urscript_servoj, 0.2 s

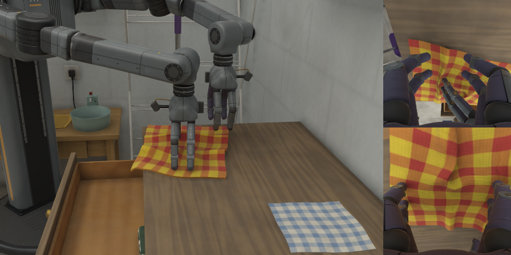R joints 81 4 -92 28 -92 81 77, 786 -20 796, 0 0 -100, -60 80 0, 151, tips 22 -97 171, 22 105 168, -22 105 168, -22 -105 168. L joints 95 14 -121 34 -61 78 -29, 808 136 856, 0 -1 -100, 71 -71 0, 72, tips 22 45 176, 22 -46 176, -22 -46 176, -22 45 176. Torso joints 572. Camera 1467 -866 1314, -57 73 -38, 79 62 1
servoj([1.4172, 0.0693, -1.5974, 0.4889, -1.6093, 1.4143, 1.3483]) # right
rq_move(0) # right
set_thumb([0.022, -0.097, 0.171]) # right
set_index([0.022, 0.105, 0.168]) # right
set_middle([-0.022, 0.105, 0.168]) # right
set_ring([-0.022, -0.105, 0.168]) # right
servoj([1.6580, 0.2391, -2.1180, 0.5964, -1.0729, 1.3568, -0.5078]) # left
rq_move(134) # left
set_thumb([0.022, 0.045, 0.176]) # left
set_index([0.022, -0.046, 0.176]) # left
set_middle([-0.022, -0.046, 0.176]) # left
set_ring([-0.022, 0.045, 0.176]) # left
set_torso([0.572])

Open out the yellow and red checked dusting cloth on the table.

servoj([1.4161, 0.0619, -1.5972, 0.4776, -1.6090, 1.4141, 1.3269]) # right
set_thumb([0.022, -0.090, 0.175]) # right
set_index([0.022, 0.090, 0.175]) # right
set_middle([-0.022, 0.089, 0.175]) # right
set_ring([-0.022, -0.091, 0.174]) # right
servoj([1.6572, 0.2384, -2.1180, 0.5947, -1.0726, 1.3569, -0.5086]) # left
set_middle([-0.022, -0.045, 0.176]) # left
set_ring([-0.022, 0.046, 0.176]) # left
